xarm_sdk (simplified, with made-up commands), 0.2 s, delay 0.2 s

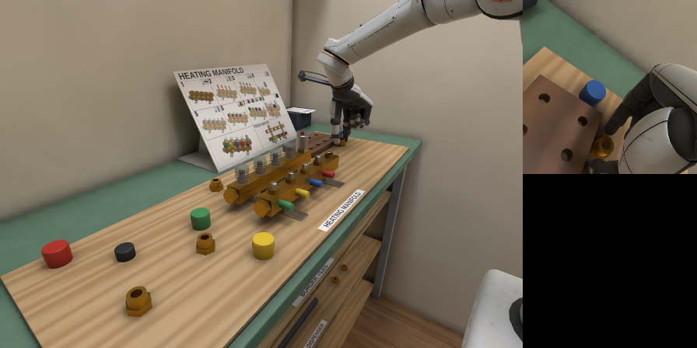R 647 -364 36, 0 0 -100, 5 -100 0, 21, tips 21 37 177, 21 97 178, 9 62 105, -14 57 93, -31 56 85. Base. Camera 209 499 321, 63 -66 -41, -73 -68 -2
arm.set_servo_cartesian([646.6, -364.1, 36.2, -179.9, -0.1, 2.9])
arm.set_gripper_position(133)
arm.move_thumb(21.2, 36.7, 176.6)
arm.move_index(21.4, 96.7, 178.1)
arm.move_middle(9.0, 62.0, 105.0)
arm.move_ring(-13.9, 57.4, 93.3)
arm.move_little(-30.6, 55.9, 84.9)
base.move(0.0, 0.0, 0.0)

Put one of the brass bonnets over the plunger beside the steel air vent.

arm.set_servo_cartesian([646.3, -364.8, 36.0, -179.9, -0.2, 2.8])
arm.set_gripper_position(54)
arm.move_thumb(21.2, 47.7, 176.6)
arm.move_index(22.4, 85.7, 178.1)
arm.move_middle(8.9, 62.1, 104.7)
arm.move_ring(-13.9, 57.4, 93.4)
arm.move_little(-30.1, 56.0, 84.3)
